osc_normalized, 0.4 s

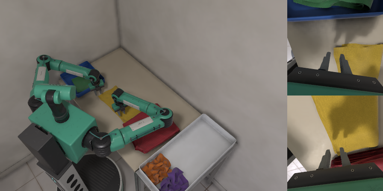R 438 -91 71, -2 -6 -100, 90 -44 0, 28. L 500 185 61, 0 0 -100, 86 -51 0, 28. Base. Camera -299 -758 1543, 52 33 -79, 54 -84 0

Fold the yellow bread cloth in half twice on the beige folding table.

[0.122, 0.079, 0.094, 0.072, -0.038, -0.292, 0.41, 0.025, 0.012, 0.055, 0.005, -0.010, -0.402, 0.42, 0.000, 0.000, 0.000]
